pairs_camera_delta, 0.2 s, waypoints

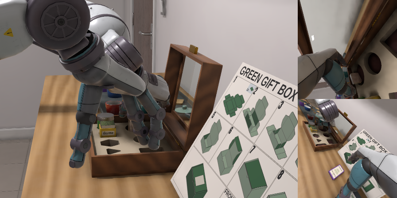R -56 78 715, -2 97 25, 74 -16 65, 119, tips 21 -14 152, 30 130 154, 6 130 155. L -20 31 1213, -30 51 81, -91 10 -40, 58, tips 22 -5 153, 22 -113 155, 8 -54 93. Base. Camera 423, 1 -97 -26

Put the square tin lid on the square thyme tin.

R: thumb thumb_x=+0 thumb_y=+0 thumb_z=+0 index index_x=+0 index_y=+0 index_z=+0 middle middle_x=+0 middle_y=+0 middle_z=+0 | L: position x=-4 y=+6 z=+10 rotation rx=+0.0 ry=-0.1 rz=+0.0 grip=-14 thumb thumb_x=+0 thumb_y=-11 thumb_z=+0 index index_x=+0 index_y=+10 index_z=+0 middle middle_x=+0 middle_y=+0 middle_z=+0 | base forward=+0 left=+0 turn_left=+0.0
